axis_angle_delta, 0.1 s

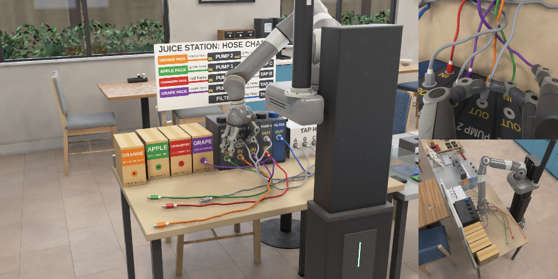R 550 85 924, 0 -16 -99, -24 96 -15, 6, tips 0 -17 158, 30 93 177, 0 13 161, -30 94 177. Base. Camera -1181 764 1508, 92 -28 -29, -30 -96 -2

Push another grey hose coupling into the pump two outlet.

position: 0.5 0.0 -0.2; rotation: 0.18 0.81 0.56 0.6; gripper: 0.0; thumb: 0.0 0.8 -0.4; index: 0.0 -0.1 0.1; middle: 0.0 -1.5 -0.8; ring: 0.0 0.0 0.0
base: 0.0 0.0 0.0
